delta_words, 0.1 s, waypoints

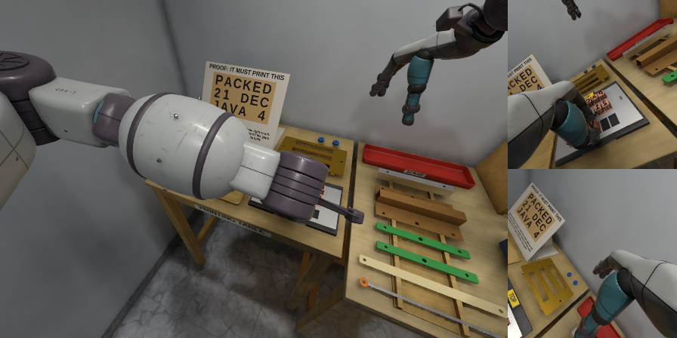R 343 235 459, 0 100 0, -5 0 100, 119, tips 21 -14 152, 30 130 154, 6 130 154. L 120 438 299, 2 100 6, -33 6 -94, 4, tips 22 -42 152, 24 -76 154, 9 -55 79. Base. Head -3 46. Camera 489, 0 72 70, 100 0 0

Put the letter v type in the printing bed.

R near 1 tipaway 0t500500500i500500500m500500500 L down 2 away 2 tipnear 1 tipleft 1 close 4t502488497i502513496m500500500 B500500500 E499500
